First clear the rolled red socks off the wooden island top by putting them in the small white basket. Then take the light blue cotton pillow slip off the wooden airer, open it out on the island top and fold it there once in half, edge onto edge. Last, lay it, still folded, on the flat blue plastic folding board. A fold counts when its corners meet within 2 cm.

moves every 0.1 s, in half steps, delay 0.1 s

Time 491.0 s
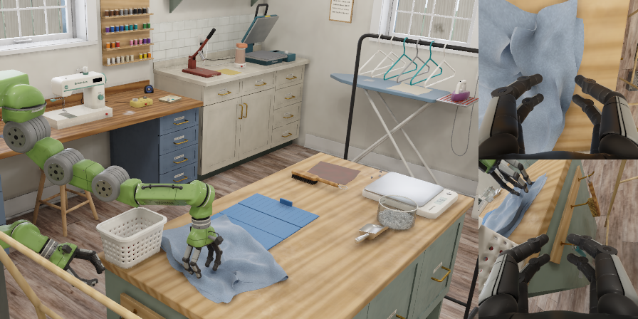C521 R398746625585553499468549419028t519478646i518522647m482522647r482478647e269710612 L481744634507599492428500431050t518533647i518467647m482467647r482533646e404684663

L496526499
L496524499
L498518499
L498510501
L496504501
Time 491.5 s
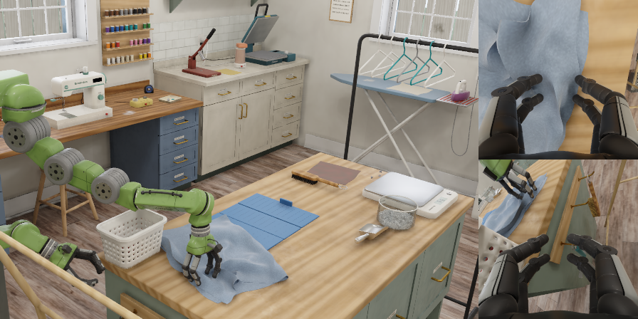C521 R398746625585553499468549419028t519478646i518522647m482522647r482478647e269710612 L481750634507599492428500431050t518533647i518467647m482467647r482533646e403686663

hold
hold
L496496499t500497500i500503500m500503500r500497500
L493498498t500495500i500505500m500505500r500495500
L493498498t500495500i500505500
L493498498t500495500i500505500m500505500r500495500
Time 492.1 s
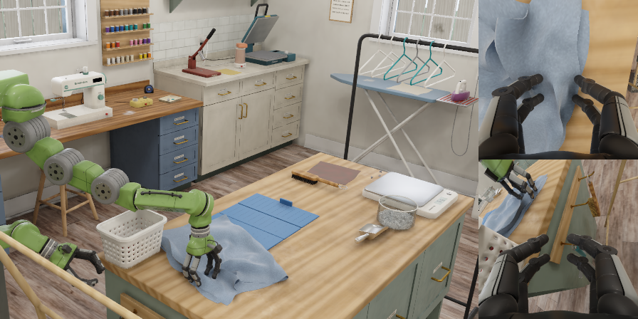C521 R398746625585553499468549419028t519478646i518522647m482522647r482478647e269710612 L481750634507599492428500431044t518530647i518470647m482470647r482530647e403687663

L493496498t500495500i500505500m500505500r500495500
L493496496t500495500i500505500m500505500r500495500
Lt500495500i500505500m500505500r500495500
L495498497t500495500i500505500m500505500r500495500
L493498498t500495500i500505500m500505500r500495500
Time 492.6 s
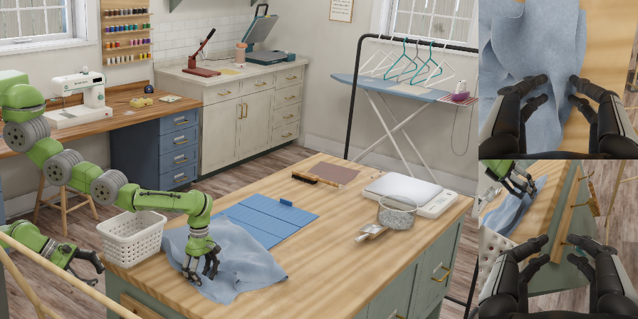C521 R398746625585553499468549419028t519478646i518522647m482522647r482478647e269710612 L480750633507599492428500431029t518522647i518477647m482476647r482523646e402687663

L493498498t500495500i500505500m500505500r500495500
L493496498t500495500i500505500m500505500r500495500
L493498496t500495500i500505500m500505500r500495500
L493498496t500495500i500505500m500505500r500495500
Lt500494500i500506500m500506500r500495500
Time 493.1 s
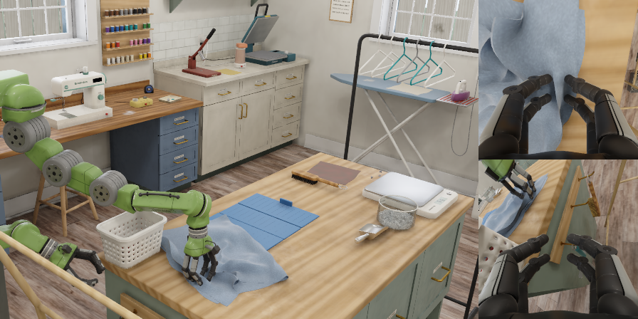C521 R398746625585553499468549419028t519478646i518522647m482522647r482478647e269710612 L480750632507599492428500431018t518516647i518482647m482483647r482516647e402688662

Lt500493499i500507499m500506500r500495500
L496498499t500492499i500508499m500506500r500495500
Lt500499499i500502499m500506499r500495500
Lm500507500r500495500
Lm500506500r500495500
